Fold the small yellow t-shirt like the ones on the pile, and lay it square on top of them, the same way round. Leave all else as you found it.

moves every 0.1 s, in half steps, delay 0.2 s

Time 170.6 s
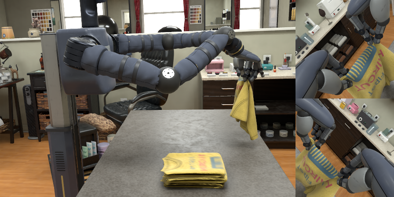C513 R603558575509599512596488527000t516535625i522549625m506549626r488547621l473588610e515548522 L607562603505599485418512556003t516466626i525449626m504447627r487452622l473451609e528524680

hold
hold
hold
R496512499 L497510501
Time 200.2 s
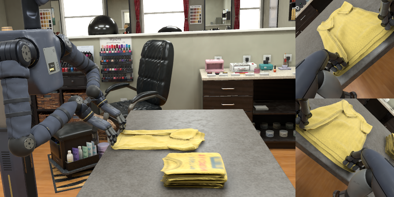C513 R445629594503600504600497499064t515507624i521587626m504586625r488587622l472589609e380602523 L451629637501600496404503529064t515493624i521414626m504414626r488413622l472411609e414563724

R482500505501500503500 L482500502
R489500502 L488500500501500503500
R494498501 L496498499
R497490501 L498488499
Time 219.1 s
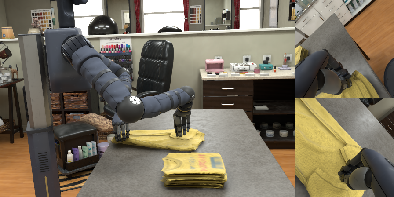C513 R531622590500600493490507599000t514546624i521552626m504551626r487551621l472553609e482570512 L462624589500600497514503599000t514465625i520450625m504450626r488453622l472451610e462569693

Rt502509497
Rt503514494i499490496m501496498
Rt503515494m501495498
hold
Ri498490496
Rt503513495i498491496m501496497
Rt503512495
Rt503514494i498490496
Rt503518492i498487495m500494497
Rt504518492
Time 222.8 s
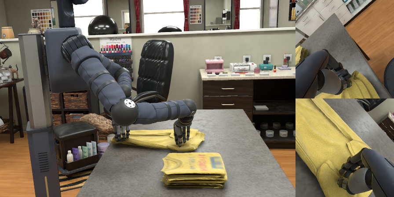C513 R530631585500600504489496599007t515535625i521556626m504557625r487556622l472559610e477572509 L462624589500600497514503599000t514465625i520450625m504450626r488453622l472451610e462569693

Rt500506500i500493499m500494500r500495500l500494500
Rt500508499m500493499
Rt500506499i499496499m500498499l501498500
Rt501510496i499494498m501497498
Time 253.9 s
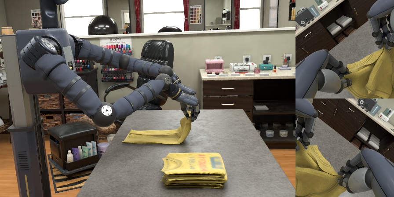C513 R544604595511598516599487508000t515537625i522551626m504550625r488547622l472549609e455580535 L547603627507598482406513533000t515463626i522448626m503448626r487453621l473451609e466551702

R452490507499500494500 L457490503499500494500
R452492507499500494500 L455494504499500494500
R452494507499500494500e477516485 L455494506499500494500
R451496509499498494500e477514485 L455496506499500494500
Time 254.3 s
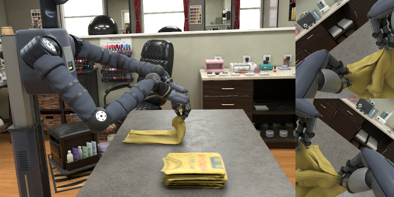C513 R535602596515598515598484507000t515537625i522551626m504550625r488547622l472549609e450584532 L538602628511598481407517533000t515463626i522448626m503448626r487453621l473451609e461552709

R450496508499498494500e474516488 L456496505499500494500
R451500506500500493500e471518490 L453500505499500494500
R452502507499500490500 L455502506498500492500
R451506509498500489500 L456506505498500489500
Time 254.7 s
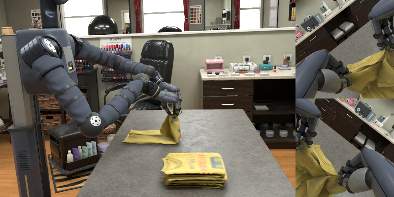C513 R524601598520597515597479508000t515537625i522551626m504550625r488547622l472549609e444588529 L528601629515597480408521532000t515463626i522448626m503448626r487453621l473451609e455553714

R450508508498500489500 L458510506498500489500
R452510507499500490500 L459514504499502490500
R455512506499500490500 L459514504499502490500
R459514504498500492500 L461512505499500490500e468512515
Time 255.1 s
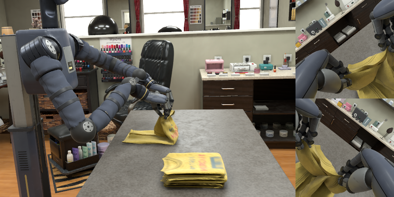C513 R514602599528595514595471508000t515537625i522551626m504550625r488547622l472549609e437592527 L519602631523595479410529532000t515463626i522448626m503448626r487453621l473451609e448556719

R461514505498500492500 L463512505499500490500e470512514
R463514505498500489500 L465516503499500490500e471512512
R465518503498500489500 L466518504499500490500
R467518502498500492500 L468518505498500492500
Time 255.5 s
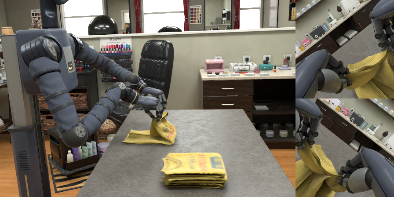C513 R506605600534593513593465508000t515537625i522551626m504550625r488547622l472549609e429596526 L511605632530593478412536532000t515463626i522448626m503448626r487453621l473451609e441559722

R471518505500500493500e473506490 L471520505498500492500
R473520504500500493500 L475522502498500492500
R473522504498500492500 L477522502498500492500
R476520504498500492500 L479522503500500493500
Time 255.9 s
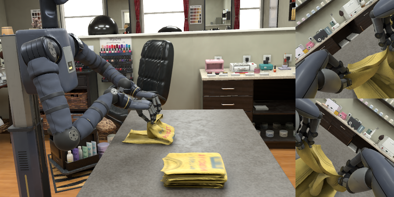C513 R500608601540591512591459509000t515537625i522551626m504550625r488547622l472549609e422598524 L506608633535591478415541532000t515463625i522447626m503448626r487453621l473451609e435562724

R477520502499500494500 L481520504499500494500
R487512501 L489512502
hold
L501500498501500498500
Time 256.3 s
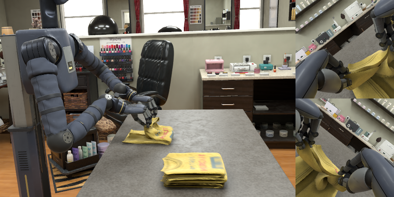C513 R495612602544589511589454509000t515537625i522551626m504550625r488547622l472549609e416599523 L501613633540589477417546532000t515463625i522447626m503448626r487453621l473451609e429565725

hold
hold
R498500499
hold
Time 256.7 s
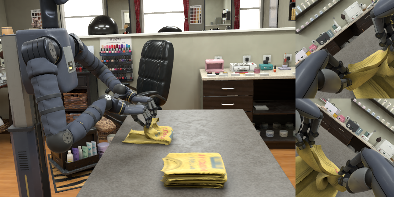C513 R494613602545589511589454509000t515537625i522551626m504550625r488547622l472549609e415599523 L501613633541588477417546532000t515463625i522447626m503448626r487453621l473451609e429566725

hold
hold
R498498499
hold
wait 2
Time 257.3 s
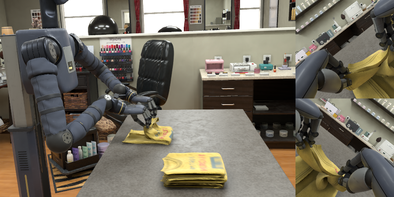C513 R494613602545589511589454509000t515537625i522551626m504550625r488547622l472549609e415599523 L501613633541588477417546532000t515463625i522447626m503448626r487453621l473451609e429566725

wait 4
R493504500499500497500 L492504502
R487508501501500496500 L484506502499500497500
R482510502499500494500 L482508502499500494500
R479510503499500494500 L480510501499500494500
R479514503500500493500 L479514503499500494500
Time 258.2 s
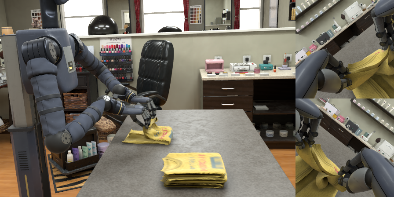C513 R493613602546588511588453509000t515537625i522551626m504550626r488547622l472549609e413599522 L499614633541588477418547532000t515463625i522447626m503448626r487453621l473451609e427566725

R479516503500500493500 L479516503500500493500
R480516501499500494500 L479516503500500493500
R480518501499500494500 L480516501498500492500
R480520501500500493500 L482518502
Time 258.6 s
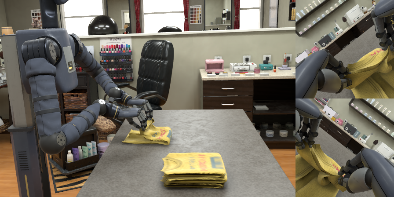C513 R489616602550586511585449509000t515537625i522551626m504550626r488547622l472549609e408600522 L495616634545586477420551532000t515463625i522447626m503448626r487453621l473451609e422568725

R482520502499500494500 L482520502499500494500e487508498
R484518502499500494500 L484520502499500494500
R486520503499500494500 L486520503499500494500
R487518501 L489518502
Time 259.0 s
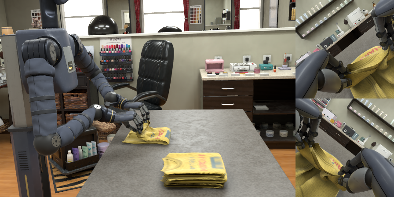C513 R485620603554584510583445510000t515537625i522551626m504550626r488547622l472549609e404601522 L491620634549584476422555531000t515463625i522447626m503448626r487453621l473451609e418570725

R487514501499500497500e496498495 L490514501499500497500
Re499496494
L497502501501500498500
hold
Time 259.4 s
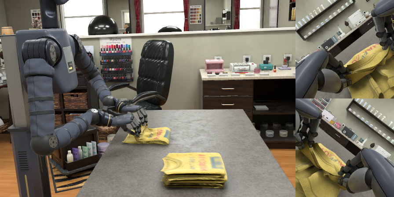C513 R482624603556582510581443510000t515537625i522551626m504550626r488547622l472549609e402601521 L489624635552582475424557531000t515463625i522447626m503448626r487453621l473451609e415572725

R500500500
L500500500
R498500499501500498500 L499500502
R497502498 L499502502499500497500
R494502498499500497500 L498502503
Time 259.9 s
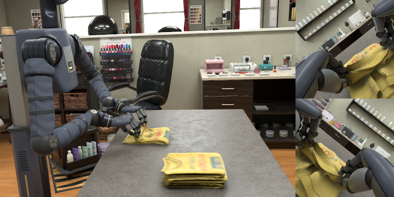C513 R482624603557582510581443510000t515537625i522551626m504550626r488547622l472549609e402600521 L488624635552582475424558531000t515463625i522447626m503448626r487453621l473451609e415572724

R494502498499500494500 L497502505499500497500
R497502498 L496500507501500496500
R498502496499500497500 L497502505
L499502502499500497500
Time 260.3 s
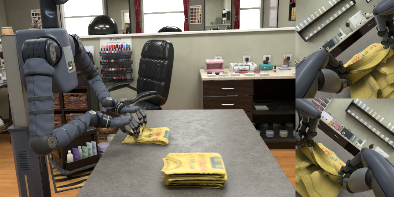C513 R481624603558581510580441510000t515537625i522551626m504550626r488547622l472549609e400600521 L488624635553581475425559531000t515463625i522447626m503448626r487453621l473451609e414572725

L500500500
hold
hold
hold
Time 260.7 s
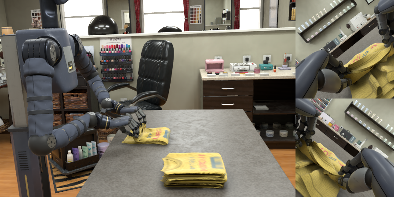C513 R481624602560580510579440510000t515537625i522551626m504550626r488547622l472549609e400600520 L488625636555580475427561531000t515463625i522447626m503448626r487453621l473451609e413572725

R500498500 L500498500t502474490l499499500
R500496500501500503500t501513495i498495498m500502499r499508501l498507501 L500496500501500503500t501485494i498505498m501500498r499492502l498493501
R500494500t500493500i499516502m500515501r499519502l497519502 L500494500t500507499i499487501m501488500r499480502l497482502
R500494500t500478500i499524500m501526500r499530501l500526501 L498492499501500503500t499522499i499478500m501477500r499473500l500471500
R500494500501500503500t500474500i500522499m501521499r501520499l503524498 L497494501t499526500i500478499m501481499r501481499
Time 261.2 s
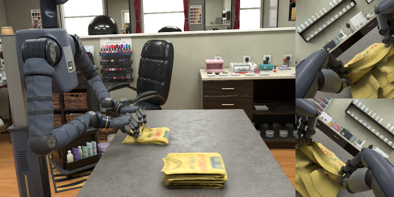C513 R481624602559580510580441510000t515538624i521553626m503553625r487552622l471554610e400600520 L488624636554580475426560531001t515462625i521446627m503445626r487448623l471447610e413572725

R497494501t500484500i500515498m500514499r501509498l502512498 L497494501501500503500t500517500i500485498m500486499
R497492501i500507499m500506500r500506499l501506499 Lr501493499l501495499
R497494501501500503500 L500496500499500502500t500501500m500496500
hold
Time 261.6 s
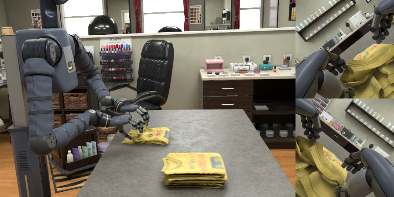C513 R480623602558581510581442510048t515515624i521578626m504578625r488576622l472580609e400600520 L487623636553581475425558531048t515486625i521422625m504423625r487425622l472420610e414571726

Rr500501500 L500498500
hold
hold
hold
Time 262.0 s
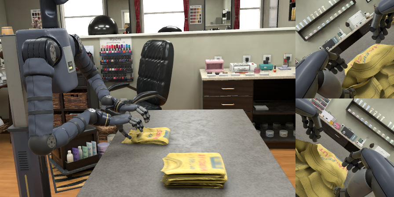C513 R480622602557582510581443510050t515514624i521580625m504579625r487580622l472582610e400600520 L487623636553581475425558531051t515486625i521421625m504420625r487420621l472419609e414570726

hold
hold
hold
hold
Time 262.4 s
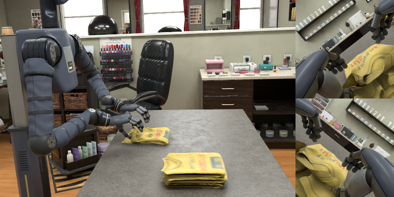C513 R480622602557582510581443510051t515514624i521580625m504579625r487580622l472582610e400600520 L487623636553581475425558531051t515486625i521421625m504420625r487420621l472419609e414570726

hold
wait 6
R505496503498496511500 L499496497505502511500
R509494508497494522500 L500492493510504521500
R511492509497494527500 L498490492510506525500
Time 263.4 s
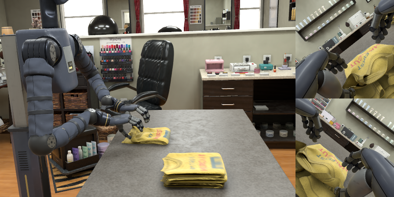C513 R480622602557582510581443510051t515514624i521580625m504579625r487580622l472582610e400600520 L487623636553581475425558531051t515486625i521421625m504420625r487420621l472419609e414570726

R509494508497492527500 L497494493510508525500
R507494504497492527500 L497494493510508525500
R505496503497494527500e541496503 L498496496510508525500
R503500502500496526500 L499500497507504526500
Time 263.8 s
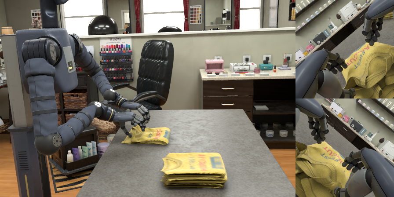C513 R482621604541591510589458515051t515514624i521580625m504579625r487580622l472582610e406600522 L486621635537590479418543537051t515486625i521421625m504420625r487420621l472419609e420566727

R504502501502498525500 L502502501505502525500
R503506499502498525500 L501506498505502525500
R502506501502500525500 L502508501504500524500
R500508500504500524500 L500508500502500525500
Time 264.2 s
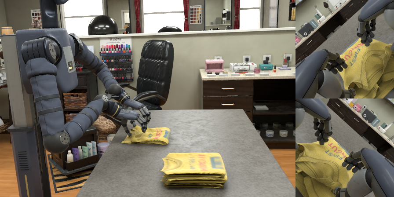C513 R482622605523597511595476518051t515514624i521580625m504579625r487580622l472582610e413600523 L486622635519597483413525542051t515486625i521421625m504420625r487420621l472419609e428562727

R500508500502500523500 L500508500502500525500
R497508501502500516500 L497508498502500518500
R492504502502500508500 L493506500
R483506501501500506500 L484504502501500503500
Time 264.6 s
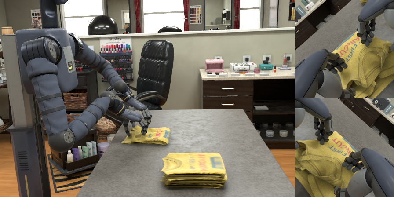C513 R481623605505599513598493518051t515514624i521580625m504579625r487580622l472582610e417599525 L485623635501599486410507543051t515486625i521421625m504420625r487420621l472419609e434560726

R477504502 L477504502501500503500e497496505
R473504504 L473504501e494496506
R472504503501500503500 L472504503501500503500
R472504503 L471504505
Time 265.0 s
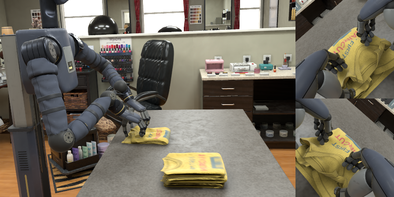C513 R478625605500599514598497518051t515514624i521580625m504579625r487580622l472582610e416600525 L482625635497599486410503543051t515486625i521421625m504420625r487420621l472419609e434559726

R469504504 L470502506
R471504505499500502500 L469502504
R472504503 L472504503499500502500
R472502503 L471504505
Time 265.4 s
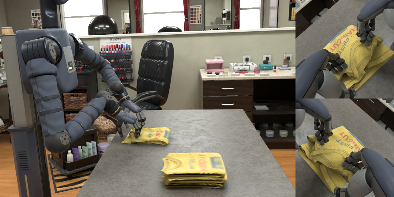C513 R472625606499599514598498518051t515514624i521580625m504579625r487580622l472582610e412601525 L476626636496599487410502543051t515486625i521421625m504420625r487420621l472419609e431559728

R470502502e486502496 L471502505
R471502505e486500496 L471502505
R473502504e485500497 L472502503
R476502504e484502499 L477502502
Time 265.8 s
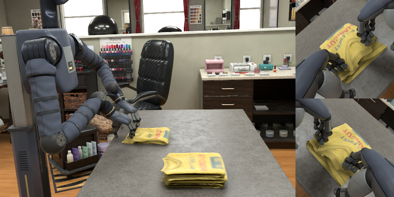C513 R466626607498599514598499518051t515514624i521580625m504579625r487580622l472582610e408601525 L469626637495599486410501543051t515486625i521421625m504420625r487420621l472419609e427559729

R479502503e487502498 L482502502
R487500501 L490500501
R496498499 L496496499501500498500
R498490499499500497500 L498490499
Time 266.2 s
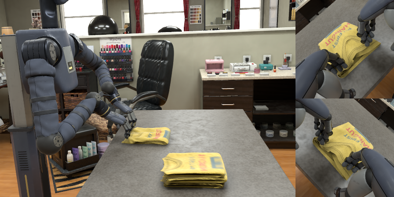C513 R460626608498599514598499518051t515514624i521580625m504579625r487580622l472582610e405601525 L464626637495599486410501543051t515486625i521421625m504420625r487420621l472419609e425558731

R501482498 L500482500499500497500
R503474499499500497500 L503476499
R507470500 L506470499499500497500
R508464498499500497500 L507464500
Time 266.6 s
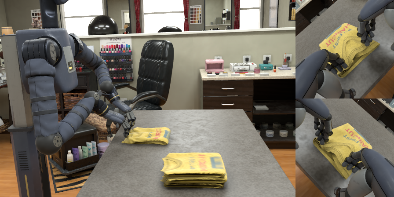C513 R460625607500599514598498518051t515514624i521580625m504579625r487580622l472582610e405601525 L464625637496599486410502543051t515486625i521421625m504420625r487420621l472419609e424558731

R510464499 L506464499499500497500
R507476500 L503478499
hold
hold
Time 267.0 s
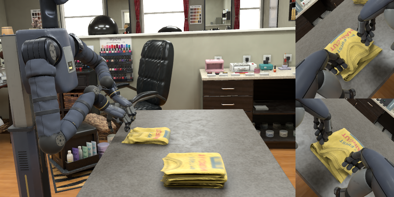C513 R462617607501599514598496518051t515514624i521580625m504579625r487580622l472582610e407602527 L465617637498599486410504543051t515486625i521421625m504420625r487420621l472419609e425555732

hold
B500500495
B500500482
R498500499 L501500498 B500500464
R499500497 B500500448
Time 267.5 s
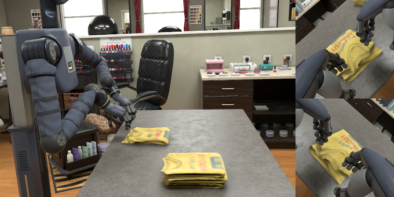C513 R462616607501599513598496518051t515514624i521580625m504579625r487580622l472582610e408602527 L465617637498599486410505543051t515486625i521421625m504420625r487420621l472419609e425555732

B500500438
B500500436
B500500440
B500500450
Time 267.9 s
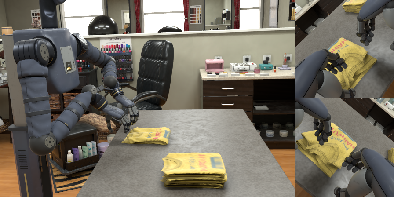C513 R462616596503599513600496504051t515514624i521580625m504579625r487580622l472582610e397602524 L469617625496599486417505555051t515486625i521421625m504420625r487420621l472419609e442555725

B500500465
B500500484
hold
R501500503
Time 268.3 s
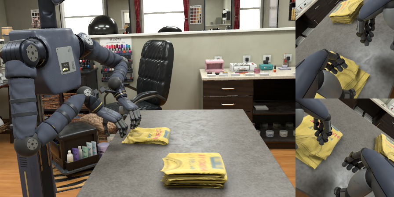C513 R459616584505599513599496489051t515514624i521580625m504579625r487580622l472582610e385602523 L471617612494599487426505567051t515486625i521421625m504420625r487420621l472419609e460555714

hold
hold
hold
R512496508500498500500t500493500i500507500m500508500r500507500l500508499 L508494510500496500500t500507500i500493500m500493500r500493500l500492500
